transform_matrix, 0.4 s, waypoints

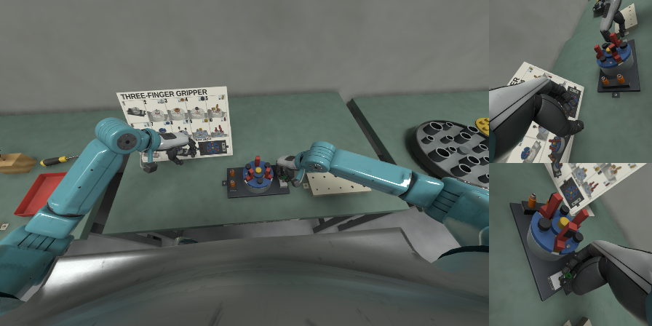R 378 -188 65, -18 -9 -98, 85 48 -20, 7, tips 15 35 124, 24 57 126, 6 57 126. L 431 176 173, 0 0 -100, -71 71 0, 30, tips 15 -24 124, 24 -70 125, 6 -69 125. Base. Camera 96 -5 651, 53 -4 -85, -8 -100 0
right matrix: -0.493 0.852 -0.176 0.378 0.870 0.484 -0.094 -0.188 0.005 -0.200 -0.980 0.065; gripper: 0.007; thumb: 0.015 0.035 0.124; index: 0.024 0.057 0.126; middle: 0.006 0.057 0.126
left matrix: -0.705 -0.709 0.005 0.431 -0.709 0.705 -0.002 0.176 -0.002 -0.005 -1.000 0.173; gripper: 0.030; thumb: 0.015 -0.024 0.124; index: 0.024 -0.070 0.125; middle: 0.006 -0.069 0.125
base: 0.000 0.000 0.000

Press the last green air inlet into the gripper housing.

right matrix: -0.494 0.852 -0.172 0.381 0.869 0.485 -0.095 -0.186 0.003 -0.196 -0.981 0.059; gripper: 0.000; thumb: 0.015 0.042 0.122; index: 0.023 0.053 0.124; middle: 0.006 0.053 0.124
left matrix: -0.706 -0.709 0.005 0.431 -0.709 0.706 -0.002 0.176 -0.002 -0.005 -1.000 0.173; middle: 0.006 -0.070 0.125
